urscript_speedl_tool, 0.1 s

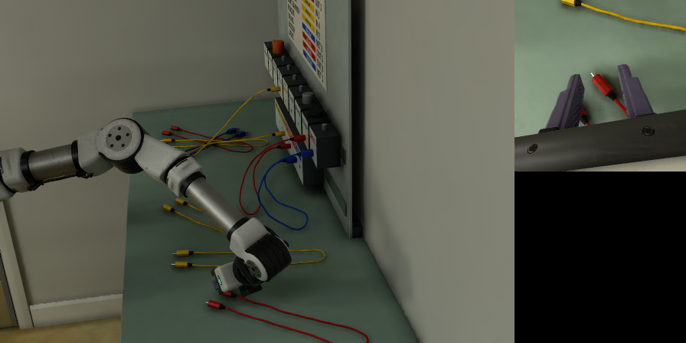R -109 828 1225, -39 64 67, 86 0 50, 38. Base. Camera 871, -3 43 90, 100 6 0

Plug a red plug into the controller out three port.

speedl(in_tool([-0.034, -0.006, 0.039, 0.07, 0.02, -0.06]), a=5)
rq_move(165)
set_base([0.000, 0.000, 0.00])
